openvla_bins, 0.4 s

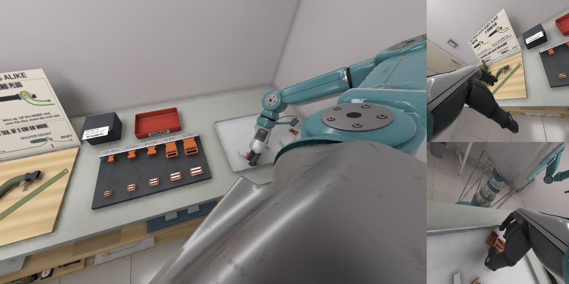R 163 63 604, 0 62 78, -53 66 -53, 28, tips 16 16 108, 16 75 108, 6 43 75. L -451 172 248, 0 62 78, 75 52 -41, 96, tips 15 12 123, 21 -106 124, 4 -106 125. Base. Head -49 52. Camera 528, 0 -62 -78

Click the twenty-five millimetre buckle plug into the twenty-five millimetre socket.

127 129 129 128 128 128 55 128 131 129 129 122 127 128 128 126 128 128 128 128 128 128 255 128 128 128 128 128 128 128 128 128 128 128 128 128 128
